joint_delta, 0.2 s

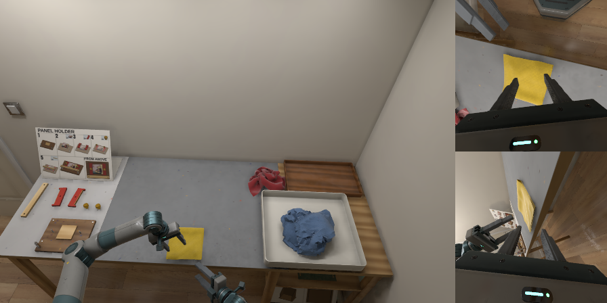R joints 1 41 -29 141 -151 44 -62, 478 -87 45, 65 68 -33, -45 0 -89, 54. L joints 65 24 -62 110 -112 99 -84, 583 30 71, 14 -22 -97, -33 91 -25, 70. Torso joints 640. Base. Camera -75 -227 1349, 71 3 -70, 5 -100 2

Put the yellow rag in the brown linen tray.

R468471515502471500469500 L549457443423531517417500 T501 B500500500
